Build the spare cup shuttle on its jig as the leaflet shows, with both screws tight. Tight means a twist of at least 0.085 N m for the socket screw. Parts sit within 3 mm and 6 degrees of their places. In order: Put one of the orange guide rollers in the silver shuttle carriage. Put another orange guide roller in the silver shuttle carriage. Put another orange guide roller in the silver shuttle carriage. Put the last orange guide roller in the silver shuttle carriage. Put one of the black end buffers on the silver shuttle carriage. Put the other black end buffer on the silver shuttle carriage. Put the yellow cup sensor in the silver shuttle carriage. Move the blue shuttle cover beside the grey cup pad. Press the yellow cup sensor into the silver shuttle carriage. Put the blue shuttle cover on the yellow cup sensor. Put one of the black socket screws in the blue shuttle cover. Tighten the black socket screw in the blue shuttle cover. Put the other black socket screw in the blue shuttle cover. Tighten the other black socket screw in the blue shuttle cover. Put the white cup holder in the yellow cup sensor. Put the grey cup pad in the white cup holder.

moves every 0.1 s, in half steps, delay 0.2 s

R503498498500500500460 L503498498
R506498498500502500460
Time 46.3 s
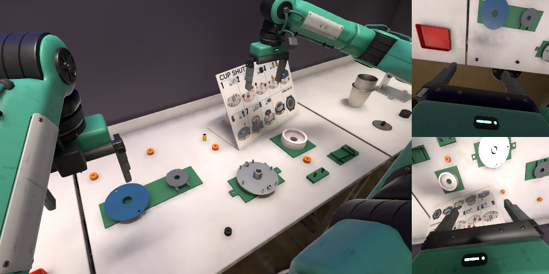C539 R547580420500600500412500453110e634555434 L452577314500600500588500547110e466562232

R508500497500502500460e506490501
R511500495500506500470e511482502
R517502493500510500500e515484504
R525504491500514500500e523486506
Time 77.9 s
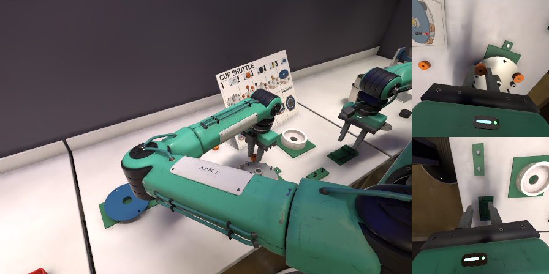C539 R620622397500600500439500579037e707565429 L543636394500600500561500421025e473584333

L499500498
hold
hold
L497500499
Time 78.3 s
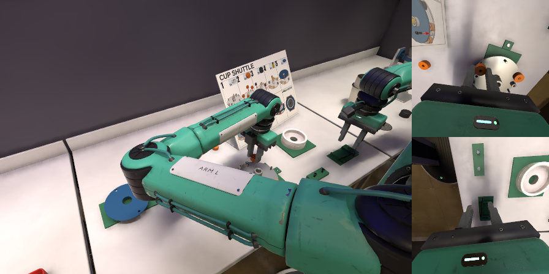C539 R620622397500600500439500579037e707565429 L542636394500600500561500421025e472584333

L496502501
L497504499
hold
L499502498
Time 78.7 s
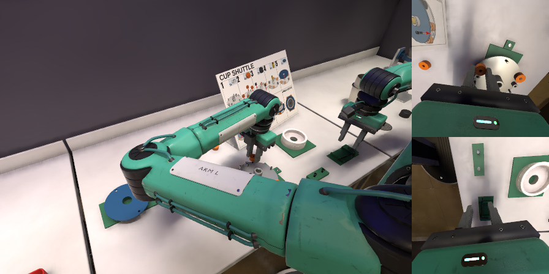C539 R620622397500600500439500579037e707565429 L542637394500600500561499421025e472584333

L499504498
L501504497
L501504497
L499506498
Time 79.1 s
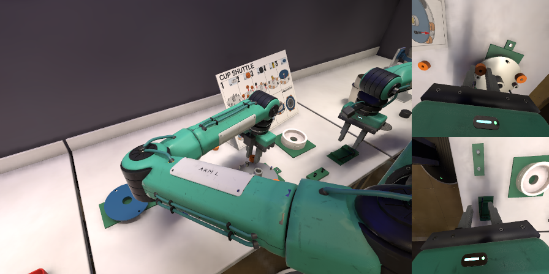C539 R620622397500600500439500579037e707565429 L542638394500600500561499421025e472585332

L500506500
L499494498
hold
hold
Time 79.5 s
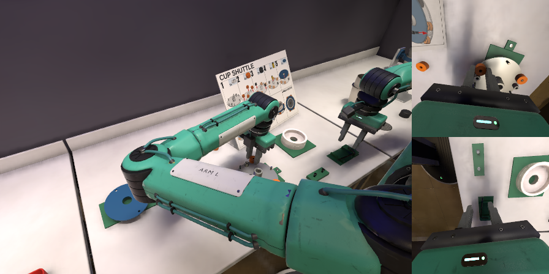C539 R620622397500600500439500579037e707565429 L542639394500600499561499421025e472585332

L500498500
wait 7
L501502497
L501504497
L502504499
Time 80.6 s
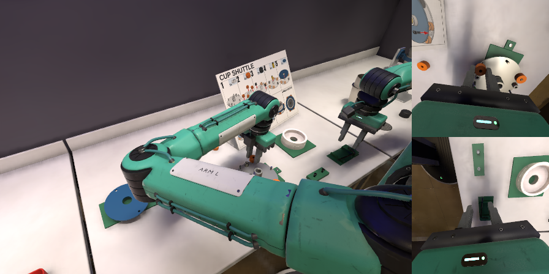C539 R620622397500600500439500579037e707565429 L542638394500600499561499421025e472585333

L502502499
L500504500
L500504500
L500504500
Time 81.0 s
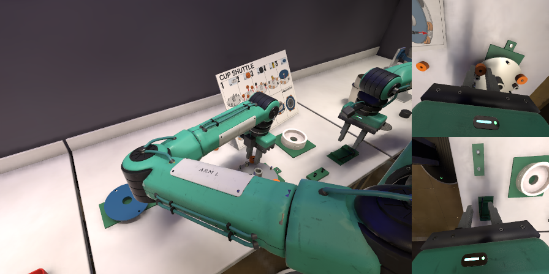C539 R620622397500600500439500579037e707565429 L542639394500600499561500421025e473586332

L500504500
L500504500
L500504500
L500504500
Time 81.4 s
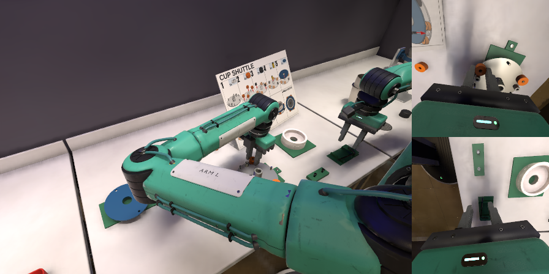C539 R620622397500600500439500579037e707565429 L542640394500600499561499421025e473586332

L500504500
L500504500
hold
hold
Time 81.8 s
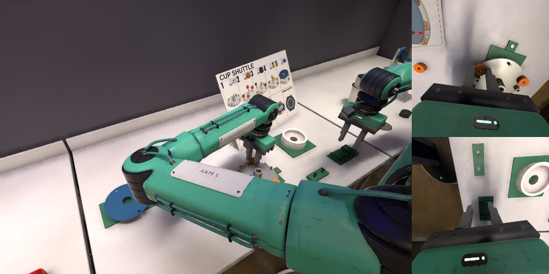C539 R620622397500600500439500579037e707565429 L542641394500600499561499421025e473587332

L499498498
hold
hold
hold
L501498497
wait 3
L501498497500500500515
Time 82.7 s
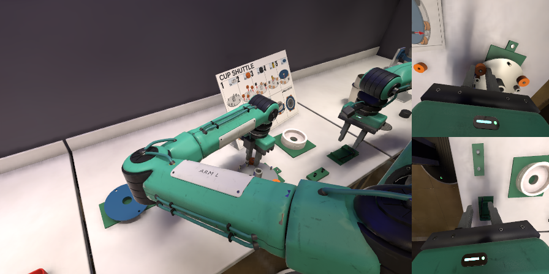C539 R620622397500600500439500579037e707565429 L542641394500600500561500421025e473587332

L499498498500500500511
hold
hold
hold
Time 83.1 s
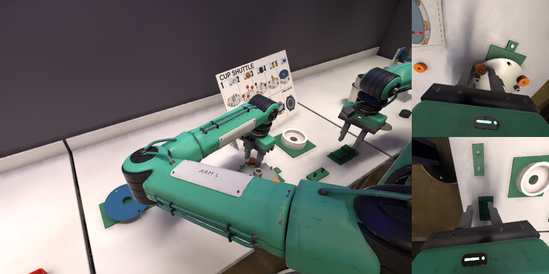C539 R620622397500600500439500579037e707565429 L542641394500600500561499421040e473587332

hold
L501498497
L502494499
L502484499
L499466498
L492452496502500499500
L471448493506500494500
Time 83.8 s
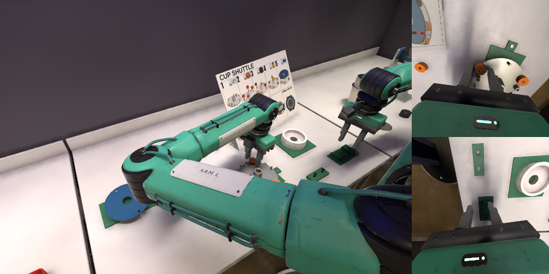C539 R620622397500600500439500579037e707565429 L542640394500600500561499421036e473586332

L447454492509500489500
L422470499515500483500
L413486510516500480500
L418500535510500486500
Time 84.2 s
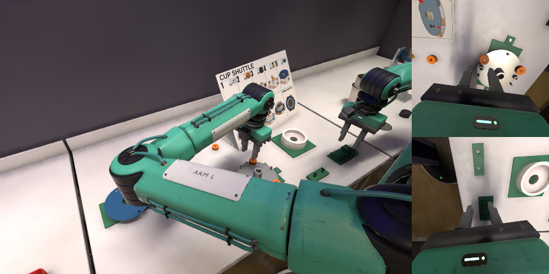C539 R620622398500600500439500579037e707565429 L536630394504600503561500421036e468582326

L431508562
L443510581
L448510585e519496547
L457520576e522500548
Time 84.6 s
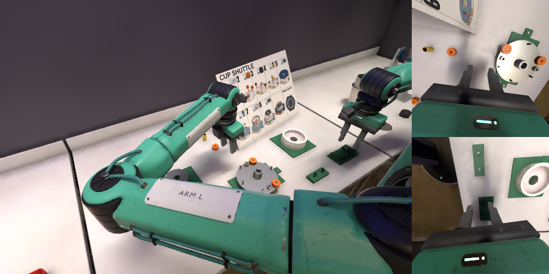C539 R620622397500600500439500579037e707565429 L519629401514598511561500421036e463582316

L470534563e524510544
L489546541e522518533
L503550519
L506540506
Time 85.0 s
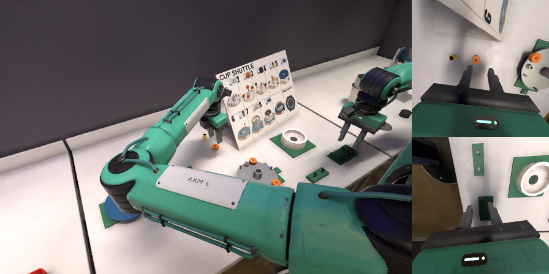C539 R620622398500600500439500579037e707565429 L510633416514598510561499421036e467582325

L504524499
L502510499
hold
hold
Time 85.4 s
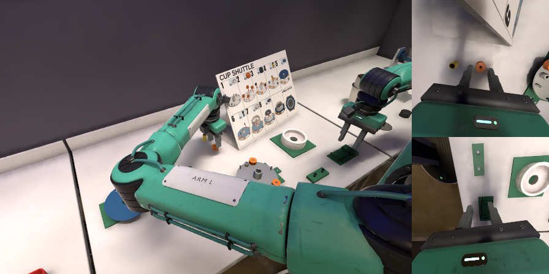C539 R620622397500600500439500579037e707565429 L510642420514598510561500421036e469586327

hold
L502502499
L502508499
L503516498
L502518496
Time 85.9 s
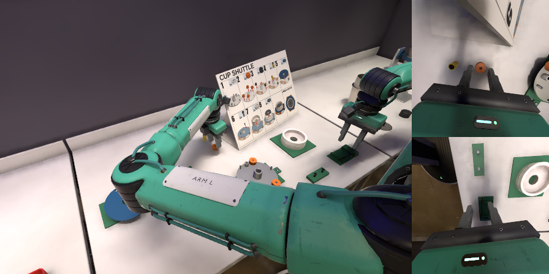C539 R620622397500600500439500579037e707565429 L510643421514598511561500421036e470586327

L501516497
L501512497
hold
hold
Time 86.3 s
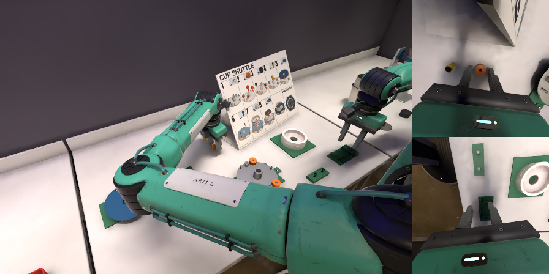C539 R620622397500600500439500579037e707565429 L510647420514598511561500421036e470588327

hold
L499498498500500500494
hold
hold
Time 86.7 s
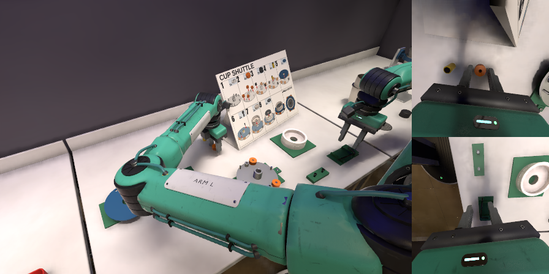C539 R620622397500600500439500579037e707565429 L510648420514598511561500421036e470588327

L502498499500500500494
hold
L501498497500500500494
hold
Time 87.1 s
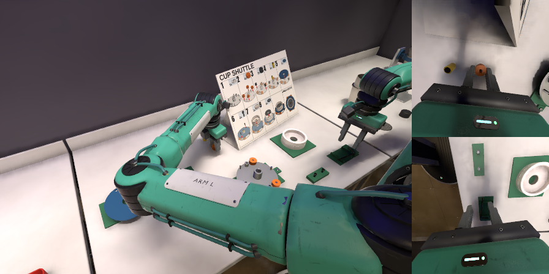C539 R620622397500600500439500579037e707565429 L510648421514598510561500421026e470588327

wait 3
L502490496
L502480496
L504462495
L506448491
L511434481
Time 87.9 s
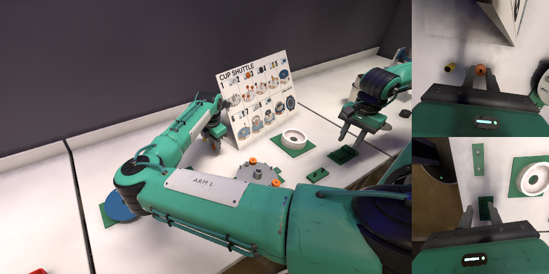C539 R620622397500600500439500579037e707565429 L510646420514598510561500421025e470588327

L520430465
L532446443e481478474
L541468427e481486467
L545486420e482498462
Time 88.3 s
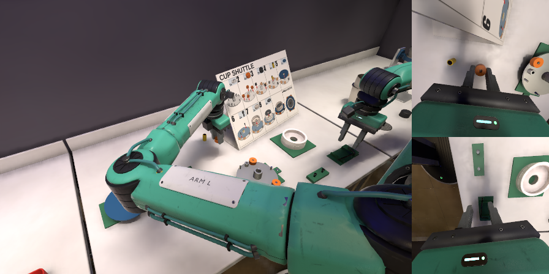C539 R620622397500600500439500579037e707565429 L513634416514598511561500421025e467583325

L549494418e486504464
L550502419e488506467
L547506426
L536520442
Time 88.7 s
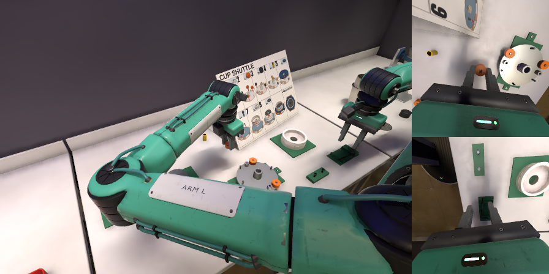C539 R620622397500600500439500579037e707565429 L522629400513598511561500421025e463581317

L524532460
L512532478
L503522491
hold
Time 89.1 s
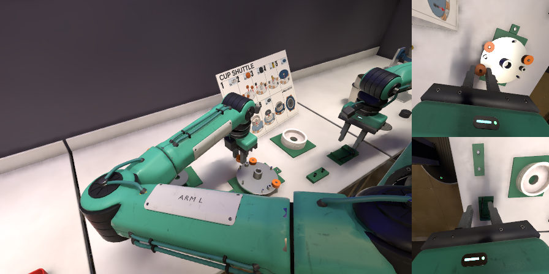C539 R620622397500600500439500579037e707565429 L530633388514598510561500421025e462584312

L501502497
hold
hold
L502500499
L502502499
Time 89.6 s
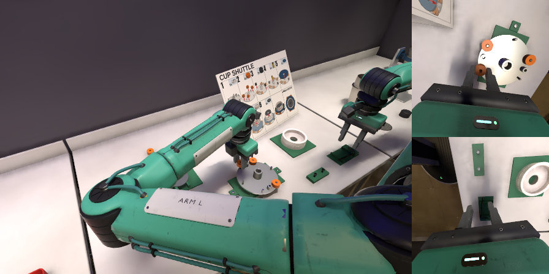C539 R620622397500600500439500579037e707565429 L530636387514598510561500421025e462585311

L502504499
hold
L500502500
L499504498
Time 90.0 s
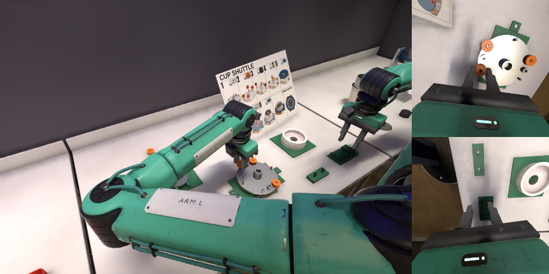C539 R620622397500600500439500579037e707565429 L530637387514598510561500421025e462586311

L501506497
L502504499
L502502499
L501502497
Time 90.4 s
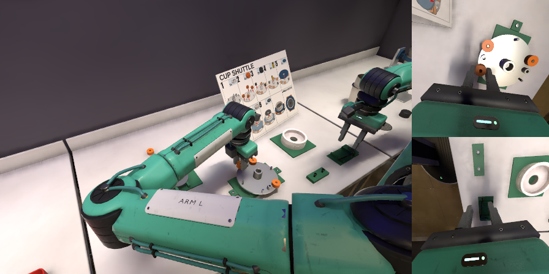C539 R620622397500600500439500579037e707565429 L530638387514598510561500421025e462586311

L501504497
L501504497
L502504499
L502504499
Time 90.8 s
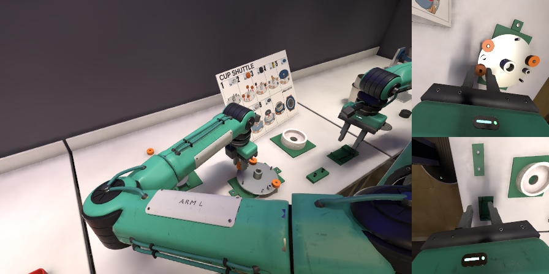C539 R620622397500600500439500579037e707565429 L530639387514598510561500421025e462587310

L502504499
L502504499
L502504499
L501504497
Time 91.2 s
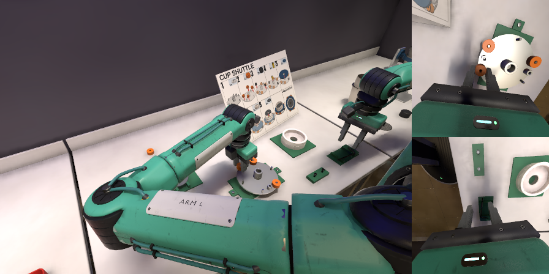C539 R620622397500600500439500579037e707565429 L530641387514599510561500421025e463587311

L501504497
hold
hold
L501498497
hold
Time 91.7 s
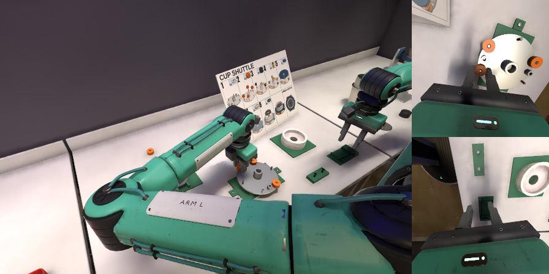C539 R620622397500600500439500579037e707565429 L530641387514598510561500421025e463588310

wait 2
L502498499500500500515
L502498499500500500512
hold
L499498498
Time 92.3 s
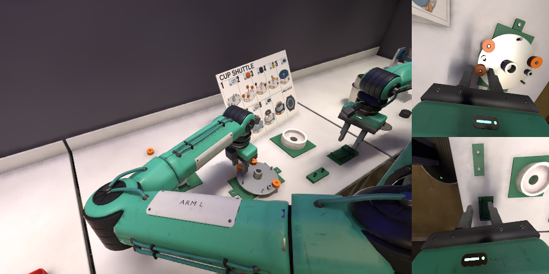C539 R620622397500600500439500579037e707565429 L530641387514598510561500421040e463588310

hold
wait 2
L501494497
L500484500
L500472500
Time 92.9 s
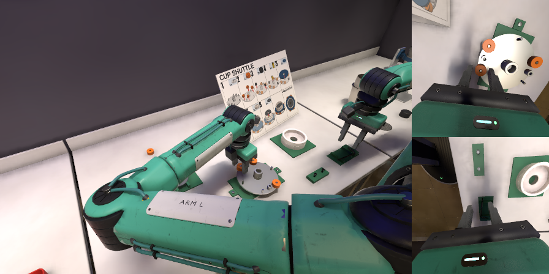C539 R620622397500600500439500579037e707565429 L530641387514598510561500421037e463588310

L500460500
L496450501
L483448504
L457458512499500503500
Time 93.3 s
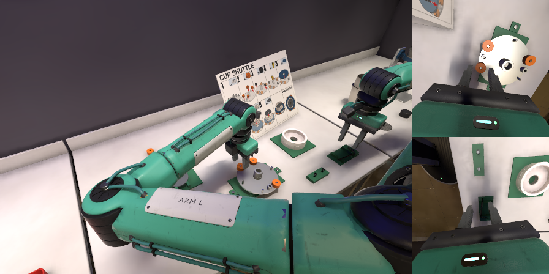C539 R620622397500600500439500579037e707565429 L530635388514598510561500421037e462586311

L432472516498500504500
L413490521498500504500
L402502526496500505500
L399504529496500505500
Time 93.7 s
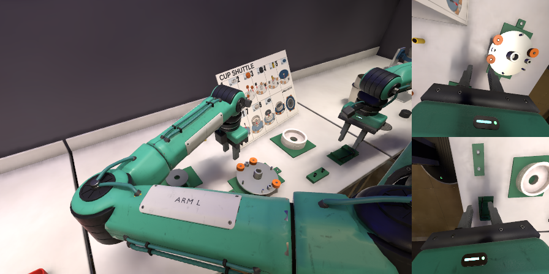C539 R620622397500600500439500579037e707565429 L519627391512599509561500421037e460581310

L398500531496500505500
L399500533497500507500e498484504
L401502532497500507500
L400504530497498507500
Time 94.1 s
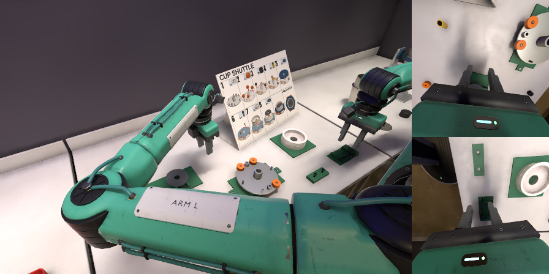C539 R620622397500600500439500579037e707565429 L498628398509599506561499421037e459579307

L400506530497498507500
L402506529497500507500
L404506530497500507500
L403502528497500507500
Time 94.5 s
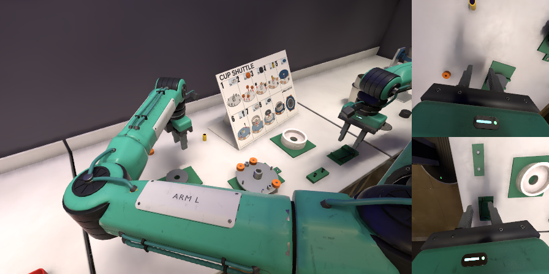C539 R620622397500600500439500579037e707565429 L476629404505600504562499421037e459576309

L407504526497500507500
L416512525497500507500
L429524520
L454538514499500503500e515506533
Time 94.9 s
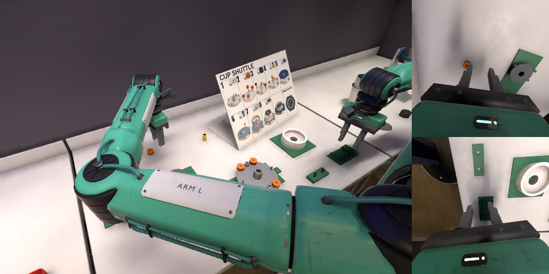C539 R620622397500600500439500579037e707565429 L456631410502600501562499421037e461575315

L477548508
L491544504
L498534501
L503520501
